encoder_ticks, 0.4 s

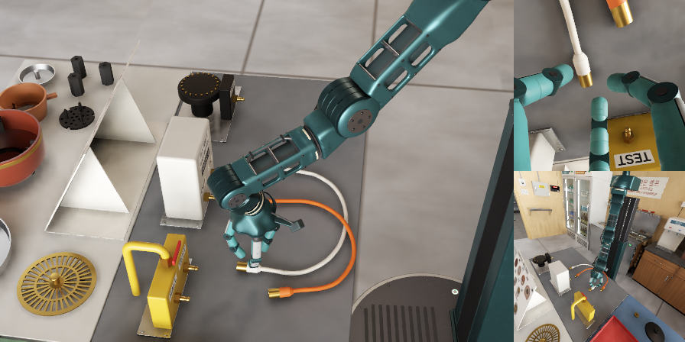R joints -30 43 34 -11 -109 -16, 488 214 882, 9 6 -99, 69 72 10, 34, tips 0 -39 153, 16 9 153, -16 9 153. Torso joints 807. Base. Camera 363 1191 2070, 8 -72 -69, -100 -8 -3
1708,2533,2434,1928,809,1865,34,0,-39,153,16,9,153,-16,9,153,807,0,0,2048

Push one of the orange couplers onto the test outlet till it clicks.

1689,2523,2447,1900,814,1829,33,0,-39,153,16,10,153,-16,9,153,807,0,0,2048
